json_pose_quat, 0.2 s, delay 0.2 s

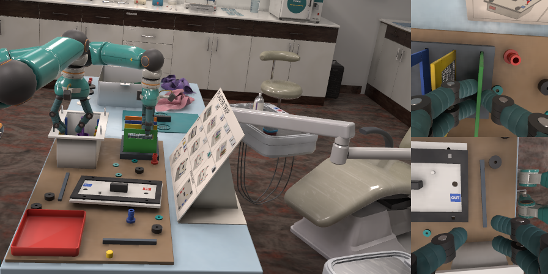R 400 -102 199, -4 2 -100, -100 0 4, 24, tips 0 -21 145, 12 20 147, -12 20 146. L 619 130 113, -1 0 -100, 1 -100 0, 1, tips 0 9 145, 12 -9 146, -12 -9 146. Base. Camera 571 -1431 720, 14 92 -37, 99 -11 10
{"right": {"position": [0.400, -0.102, 0.199], "rotation": [0.009, 0.706, -0.708, -0.020], "gripper": 0.024, "thumb": [0.000, -0.021, 0.145], "index": [0.012, 0.020, 0.147], "middle": [-0.012, 0.020, 0.146]}, "left": {"position": [0.619, 0.130, 0.113], "rotation": [0.000, -1.000, -0.004, 0.004], "gripper": 0.001, "thumb": [0.000, 0.009, 0.145], "index": [0.012, -0.009, 0.146], "middle": [-0.012, -0.009, 0.146]}, "base": [0.000, 0.000, 0.000]}

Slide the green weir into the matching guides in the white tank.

{"left": {"position": [0.619, 0.130, 0.125], "gripper": 0.000, "thumb": [0.000, -0.003, 0.139], "index": [0.012, -0.001, 0.142], "middle": [-0.012, 0.000, 0.142]}}
